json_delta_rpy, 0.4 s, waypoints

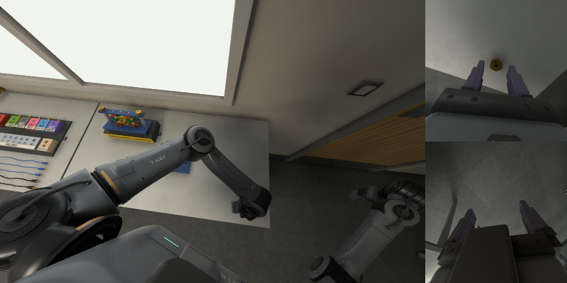R 501 -584 182, -2 -33 -94, -11 -94 33, 94. L 235 -111 51, -1 0 -100, 56 -83 -1, 47. Base. Head 28 69. Camera 209 26 850, 32 17 -93, 46 -89 0

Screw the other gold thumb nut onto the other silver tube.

{"right": {"position": {"x": 0.2, "y": 0.2, "z": -0.1}}, "left": {"position": {"x": 0.5, "y": -3.1, "z": -9.1}, "rotation": {"roll": 0.1, "pitch": 0.0, "yaw": 1.3}}}
